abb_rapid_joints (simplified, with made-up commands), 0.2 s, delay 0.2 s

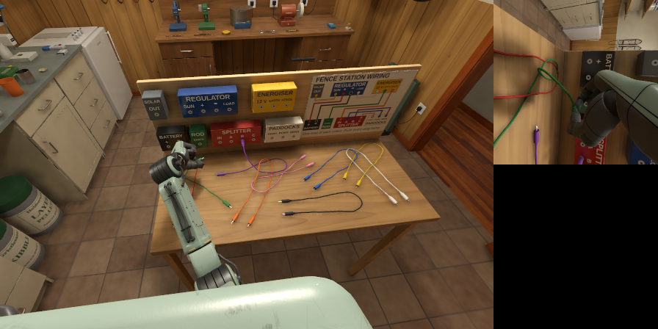R joints -113 29 89 -31 -68 -30, -78 698 102, 62 43 -66, -57 82 0, 0, tips 22 42 129, 24 68 131, 8 54 76, -13 51 68. Torso joints 624. Base. Head 83 48. Camera 39 79 742, 8 66 -74, 99 -12 0
MoveAbsJ [-113.4,29.2,88.6,-30.5,-67.6,-30.4], v10, fine, tool0;
g_MoveTo 0.0;
Set_thumb [22.4,42.2,128.7];
Set_index [24.4,68.0,131.1];
Set_middle [8.3,54.1,75.8];
Set_ring [-13.4,51.3,68.0];
Set_torso [623.8];
Set_base [0.0,0.0,0.0];
Set_head [83.2,48.0];

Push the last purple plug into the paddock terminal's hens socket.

MoveAbsJ [-112.0,31.1,86.5,-24.2,-64.1,-36.8], v150, fine, tool0;
Set_thumb [23.0,47.3,126.4];
Set_index [25.1,63.8,129.1];
Set_middle [8.3,54.1,76.3];
Set_ring [-13.4,51.3,68.4];
